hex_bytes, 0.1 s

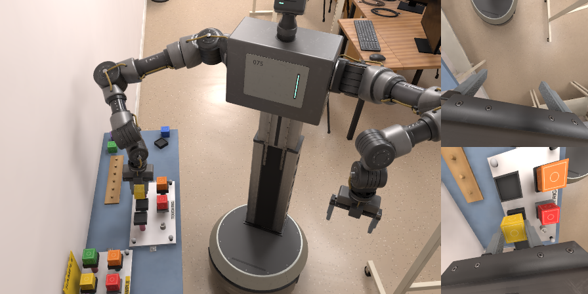R -293 1224 1014, -6 100 -7, 99 7 10, 39. L 396 988 709, 0 100 0, 93 0 -38, 110. Base. Camera 1359, 1 70 72, 100 -2 0

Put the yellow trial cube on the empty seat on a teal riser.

7E580D855800800800FFF800800800800800800000800800800
